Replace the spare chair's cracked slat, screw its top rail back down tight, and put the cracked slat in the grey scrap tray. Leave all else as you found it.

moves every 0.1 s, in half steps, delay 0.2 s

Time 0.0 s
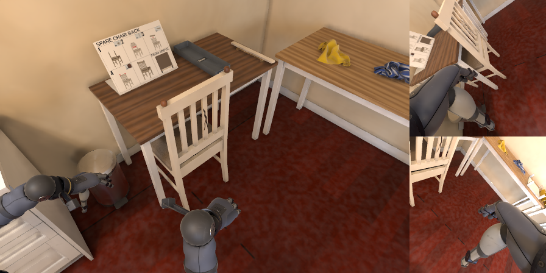C548 R507682329500600500554500584096t515488623i521606624m504606625r487607622l472604602e498696259 L402700360500600500446500416096t515512623i521394624m504394625r487393622l472396602e320674305

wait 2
Li501500500r500511501l500502501
Li502500500m501500500r500542494l502524507
Li502500500m502500500r502563467l506554496
Lr503551448l507561468
Ll505539455
Ll501511465
Ll500499484
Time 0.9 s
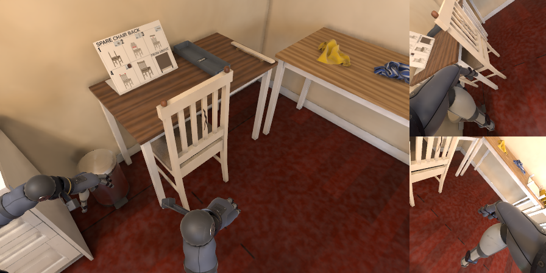C548 R507682329500600500554500584096t515488623i521606624m504606625r487607622l472604602e498696259 L402700360500600500446500416096t515512623i523394624m506394625r490459581l478459587e320674305

Lr500500495l500499493
hold
Ri501500500r500489501l500498501
Ri502500500m501500500r500458494l502476507
Rm502500500r502437467l506446496
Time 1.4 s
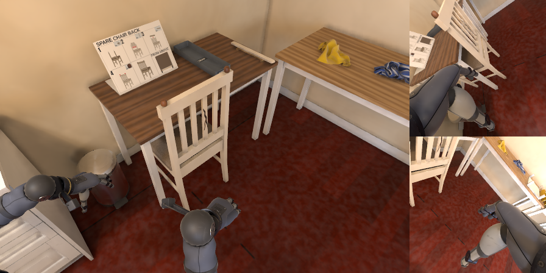C548 R507682329500600500554500584096t515488623i521606624m504606625r487607622l472604602e498696259 L402700360500600500446500416096t515512623i523394624m506394625r490460567l478461560e320674305

Rr503449447l507439468
Ri501500500r502476456l505461455
Rl501489465
Rr500500496l500501484
Rr500500498l500501494
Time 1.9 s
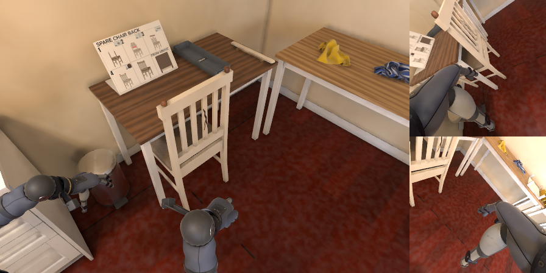C548 R507682329500600500554500584096t515488623i523605624m506606625r490540574l479538577e498696259 L402700360500600500446500416096t515512623i523394624m506394625r490460566l478461559e320674305

R498498500r500501496l501500497
R494494506502498500500
R486484514506496502500r500500498e510492510
R479474521508496504500r500500499e520484515
R469466525510494504500e523478521
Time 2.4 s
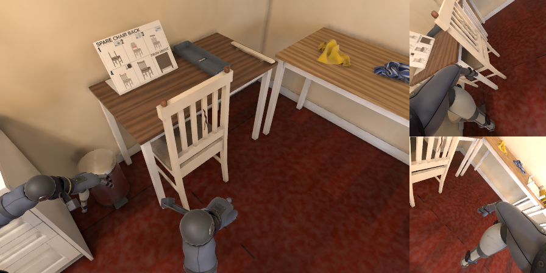C548 R506681329500600501554499584096t515488623i524605624m506606625r490540567l479539560e498696260 L402700360500600500446500416096t515512623i523394624m506394625r490460566l478461559e320674305

R459458531512490506500e527472525
R449450534514488506500e533464531
R439446532514488508500e535456535
R433446528512486510500e539448537
R427448524508486510500e541440539
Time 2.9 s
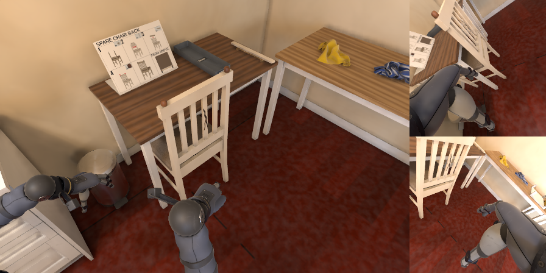C548 R494669338495599512546492588096t515488623i524605624m506606625r490540566l479539560e507686268 L402700360500600500446500416096t515512623i523394624m506394625r490460566l478461559e320674305

R424452516504488510500e543430541
R424458506502488510500e545422537
R428466496496490510500e545416533
R436474488490496510500e543406531
R445484482486502508500e539398527
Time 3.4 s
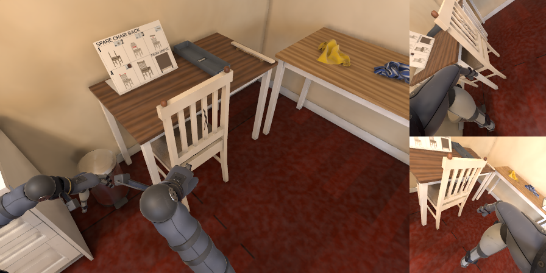C548 R473657342485598516536490593096t515488623i524605624m506606625r490540566l479539560e519666279 L402700360500600500446500416096t515512623i523394624m506394625r490460566l478461559e320674305

R459494477482508507500e537394519
R475500473478516505500e536390511
R491504468476524503500e530384505
R507504466476532501500e524384497
R521502467478540499500e520388489 Le500496498
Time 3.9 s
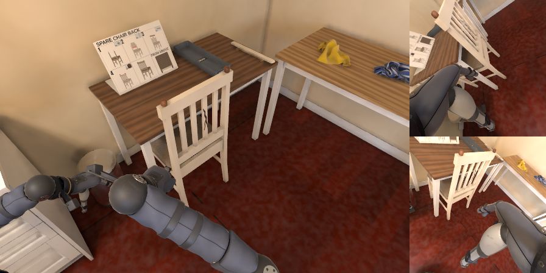C548 R462655336481598502544507589096t515488623i524605624m506606625r490540566l479539560e528637284 L402700360500600500446500416096t515512623i523394624m506394625r490460566l478461559e320674305

R531500467480546499500e513392484
R541496467482552499500e509394476
R545490467484556496500e505398472
R547484469488556496500e501406468
R547480469492556496500e497414466
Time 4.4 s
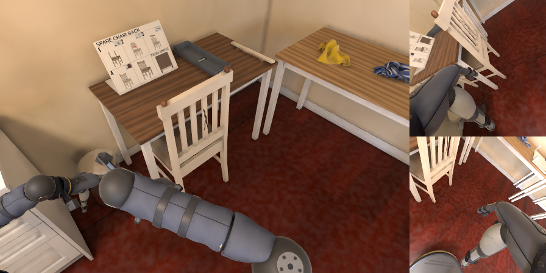C548 R470655326480598492577521560096t515488623i524605624m506606625r490540566l479539560e532608278 L402700360500600500446500416096t515512623i523394624m506394625r490460566l478461559e320674305

R545478471494556496500e495422464
R543478473496554498500e493432464
R537476475498550498500e495442464
R531476477500544498500e491450468
R525480479500538498500e491458472
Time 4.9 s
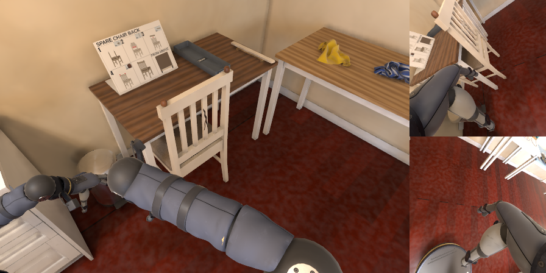C548 R482649319479598497597521512096t515488623i524605624m506606625r490540566l479539560e531588268 L402700360500600500446500416096t515512623i523394624m506394625r490460566l478461559e320674305

R521482483500530498500e493466476
R516486488500522498500e493476482
R510492492500516500500e496486490
R506496496500508500500e498492496
hold
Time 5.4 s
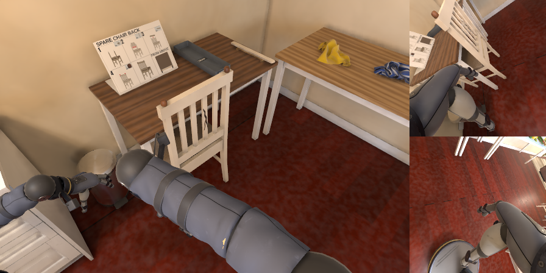C548 R488645314481598504597520484096t515488623i524605624m506606625r490540566l479539560e529580263 L402700360500600500446500416096t515512623i523394624m506394625r490460566l478461559e320674305

R500500500
hold
hold
Rt500506501i500490501m500493500 L514478512496534506500t500494501i501510501m500507500
Rt500512501i500485501m500488500e492488494 L531458523494568512500t500488501i501515501m500512500
Rt500512501i500487500m500488500 L531452529494574514500t500488501i500514500m500512500
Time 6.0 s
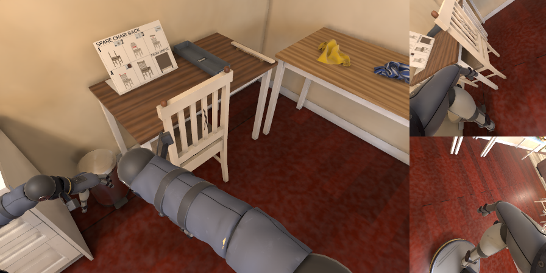C548 R488644314481598504596520481096t515488623i524605624m506606625r490540566l479539560e529579262 L402700360500600500446500416096t515512623i523394624m506394625r490460566l478461559e320674304

Rt500513500i500489500m500488500e490486494 L527456525494568512500t500487500i500511500m500512500
Rt500512500i500489500m500488500 L523456521494562508500t500488500i500511500m500512500e518432569
R500498498t500512500i500494500m500488500e492488494 L521460519494558508500t500488500i500506500m500512500e534470559
Rt500506500i500495500m500495500e492488494 L521466521494556508500t500494500i500505500m500505500
Rt500504500m500496500 L525466523496562508500t500496500m500504500
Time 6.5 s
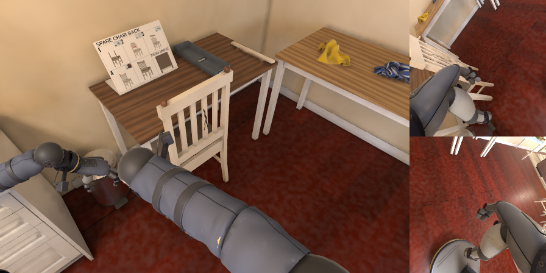C548 R488644314481598504596520481066t515506624i524585625m506588625r490540566l479539560e527576261 L409689366487599498408487463066t515494624i524415625m506412625r490460566l478461559e322654328

Rt500509499i500494499m500496499r500500499l500500499e492488496 L529460523496572506500t500491499i500506499m500504499r500499499
Rt500501500i500499500m501498500r500501500 L533452525498580506500t500499500i500501500m500502500
L533448525500584502500i500499500e592488563
R502500498 L533446525500584500500e574452560
Rt500499500 L529444527500582500500t500501500r500500501e562430554
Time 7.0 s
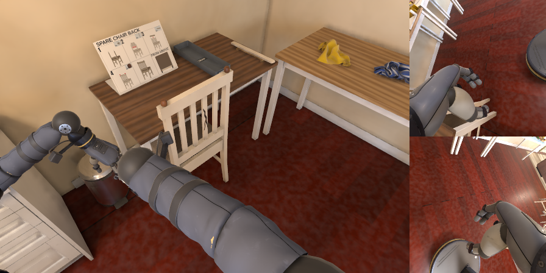C548 R488644314481598504596520481047t515517624i524578625m506579625r490540566l479539559e525573260 L416678373481598505405480525047t515483624i524422625m506421625r490460566l478461559e341658344

L527444527500582500500e561424546
L529450527502584500500e565422540
R500500500 L531454527502582500500e565420532
L529454523500578500500e555408522
Re500500500 L525452523500574500500e546388513
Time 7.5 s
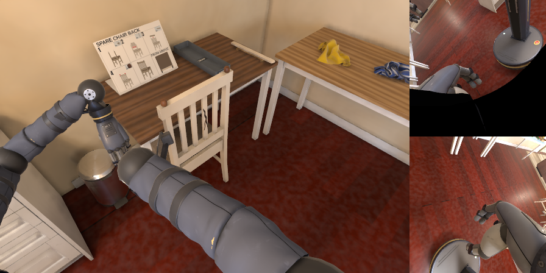C548 R489644314481598504596520481051t515514624i524580625m507580625r490541566l479539559e525573260 L424664381490598517452480586052t515486624i524420625m506420625r490459566l478461559e360641358

L523454525500570500500e550376502
L523454527500570498500e556378492
R500500500 L523454529502572498500e563384482
L523454531502576500500e573390470
L515464524502558502500e559424474
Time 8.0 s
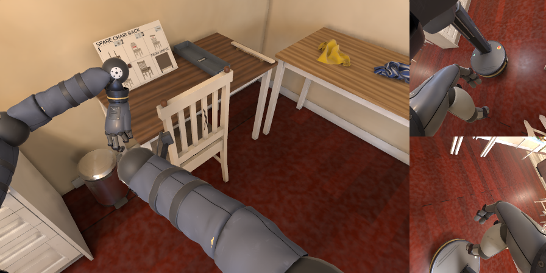C548 R489644314481598504596520481051t515514624i524580625m507580625r490541566l479539559e525573260 L433650389506598519525481595052t515486624i524420625m506420625r490459566l478461559e379605359

L504482510500526502500e526468487
L498500502500506500500e506494498
L498504502
hold
R502506500 L502504498
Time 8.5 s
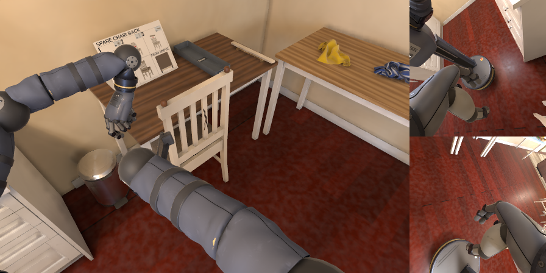C548 R488644314481598504596520481051t515514624i524580625m507580625r490541566l479539559e525573260 L435644393511598517555480581052t515486624i524420625m506420625r490459566l478461559e386595356

R502520498e496514500 L502520498e500520500
R500536500e496532498 L500536500e500538500
R498542502e498542500 L498544502e500546500
R500540502e500542500 L498540502e500540500
R500528500e500530500 L500528500e500530500
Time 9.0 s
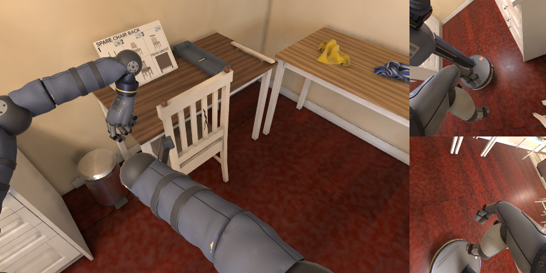C548 R489649314481598504596520481051t515514624i524580625m507580625r490541566l479539559e525577260 L435648392511598517555480581052t515486624i524420625m506420625r490459566l478461559e386599356

R500512498e500514500
hold
R500500498 L500500498
hold
hold
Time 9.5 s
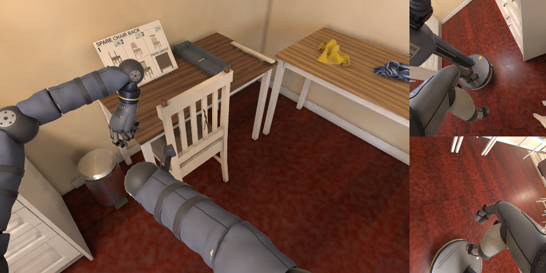C548 R488655314481598504596520481051t515514624i524580625m507580625r490541566l479539559e525583260 L435654393511598517555480581052t515486624i524420625m506420625r490459566l478461559e386606356

hold
B503500499
B507500498
B512500496
B517500495
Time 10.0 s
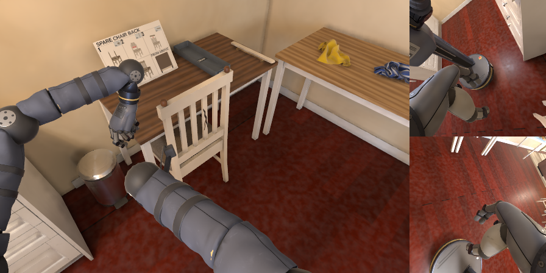C548 R489655314481598504596520481051t515514624i524580625m507580625r490541566l479539559e526583261 L436654393511598517555480581052t515486624i524420625m506420625r490459566l478461559e387606357

B521500494
B525500492
B530500490
B535500489
B539500488
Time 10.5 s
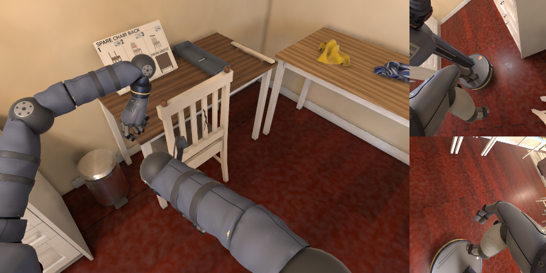C548 R496655321481598505596520479051t515514624i524580625m507580625r490541566l479539559e531583266 L444654401512598517556480580052t515486624i524420625m506420625r490459566l478461559e394606365

B543499487
B547499486
B550499486
B553499485
B557499484
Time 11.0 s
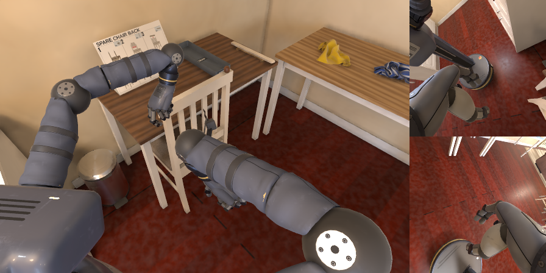C548 R512655336481598506595520474051t515514624i524580625m507580625r490541566l479539559e545583279 L464654418512598516560480577052t515486624i524420625m506420625r490459566l478461559e413606384

B560499483
B563499482
B565499481
B567499481
B569499480
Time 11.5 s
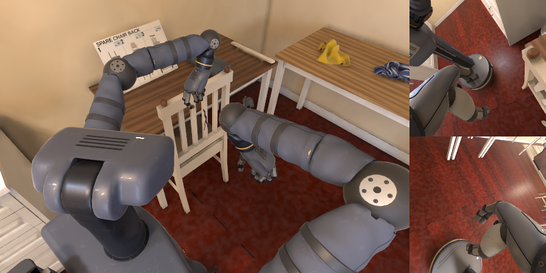C548 R536655356481598507593520468051t515514624i524580625m507580625r490541566l479539559e565583297 L494654441513598515565480573052t515486624i524420625m506420625r490459566l478461559e441606411

B571499479
R502500500 B572498478
B573498478
B574498480
B575499480
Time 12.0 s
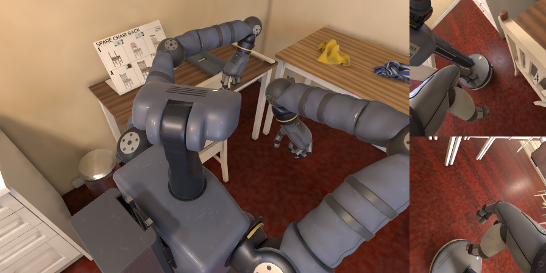C548 R571655380482598508590520460051t515514624i524580625m507580625r490541566l479539559e598583321 L536654468515598514571480567052t515486624i524420625m506420625r490459566l478461559e484606446

L500500500 B575499479
B574498478
B574498477
B574498479
B572499480
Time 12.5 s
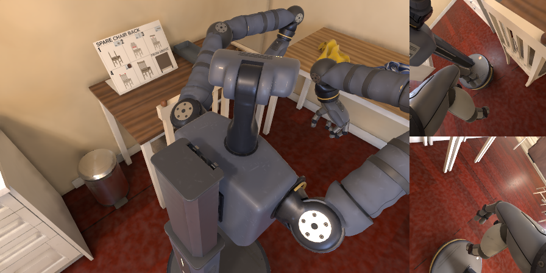C548 R603655399483598509586520454051t515514624i524580625m507580625r490541566l479539559e622583336 L574655490516598513576480562052t515486624i524420625m506420625r490459566l478461559e517606468

B571499481
B569499480
B567498479
B565498480
B563499483
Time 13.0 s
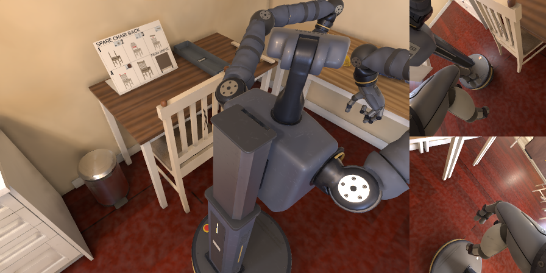C548 R638655416484598511582520447051t515514624i524580625m507580625r490541566l479539559e652583352 L617654509517598511581480556052t515486624i524420625m506420625r490459566l478461559e558606492

B560499485
B557499484
B554499484
L498498498 B551499486
B547499487
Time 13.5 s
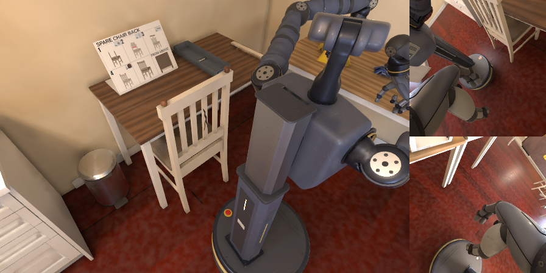C548 R669655428484598512578520441051t515514624i524580625m507580625r490541566l479539559e679583363 L655655522517598510584480550052t515486624i524420625m506420625r490459566l478461559e595606510

B543499488
B539499489
B535499491
B530500492
B526500494
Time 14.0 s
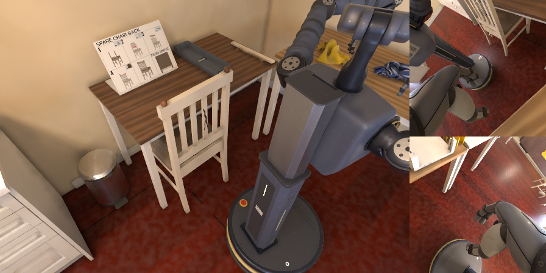C548 R693655436485598513575520437051t515514624i524580625m507580625r490541566l479539559e699583371 L684655530518598509587480545052t515486624i524420625m506420625r490459566l478461559e623606521

B521500494
B517500494
B512500495
B508500496
hold
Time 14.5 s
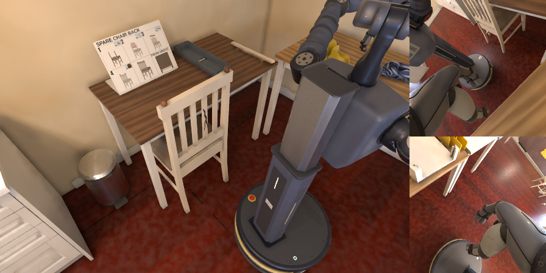C548 R706655440485598513574520435051t515514624i524580625m507580625r490541566l479539559e711583374 L699655535518598509588480543052t515486624i524420625m506420625r490459566l478461559e638606527

B501500501
B501500506
B502500512
B504500517
B505500522
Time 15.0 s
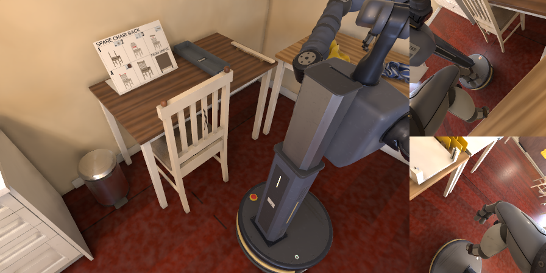C548 R708655441485598513574520436051t515514624i524580625m507580625r490541566l479539559e713583376 L700654536518598509588480544052t515486624i524420625m506420625r490459566l478461559e640606528

R500500502 B506500527
L498500500 B507500532
B508500537
R498500502 B509500542
L498500502 B510500546
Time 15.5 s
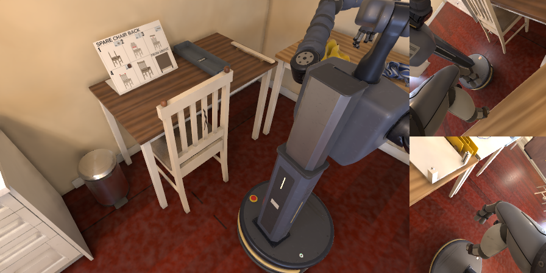C548 R707655451484598512579520442051t515514624i524580625m507580625r490541566l479539559e717583387 L691654545517598511584480551052t515486624i524420625m506420625r490459566l478461559e631606532

B511500550
B512500554
B513500558
B514501562
B514501566
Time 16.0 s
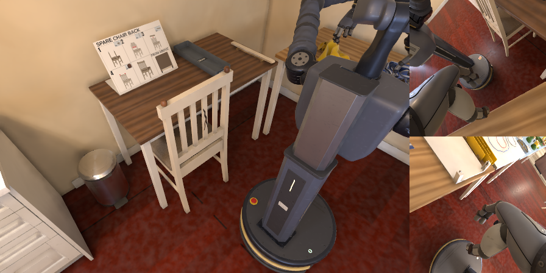C548 R702655471482598509588520457051t515514624i524580625m507580625r490541566l479539559e723583409 L669654560515598514573480565052t515486624i524420625m506420625r490459566l478461559e613606536

B515501568
B516501571
B517501575
L498500500 B517501578
B518501580
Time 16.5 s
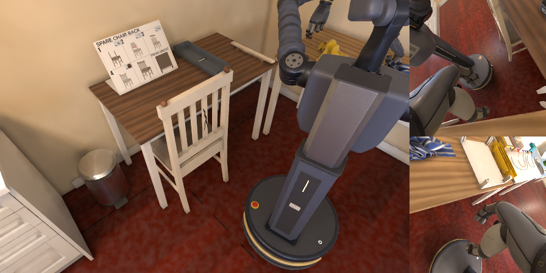C548 R689655496481598504596520480051t515514624i524580625m507580625r490541566l479539559e726583441 L636654574511598517555480581052t515486624i524420625m506420625r490459566l478461559e587606538

B518501582
R498500500 B518501584
B519502586
B519502587
B519502587
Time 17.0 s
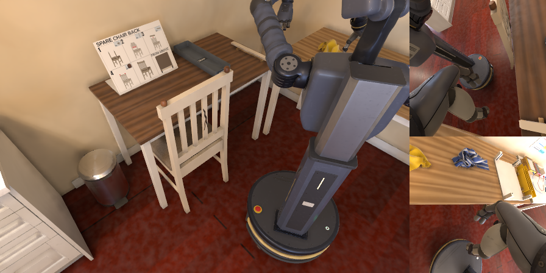C548 R667655521480598498598520510051t515514624i524580625m507580625r490541566l479539559e717583480 L592654580506598519528480594052t515486624i524420625m506420625r490459566l478461559e556606531

B519502587
B520502587
B520502587
B519502586
B519502586
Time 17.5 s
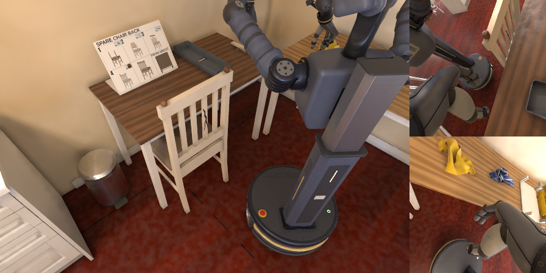C548 R634655540482598492589520541051t515514624i524580625m507580625r490541566l479539559e696583517 L545654571499598520496480598052t515486624i524420625m506420625r490459566l478461559e527606513

B519502584
B519502583
B518502581
B517502579
B517502577
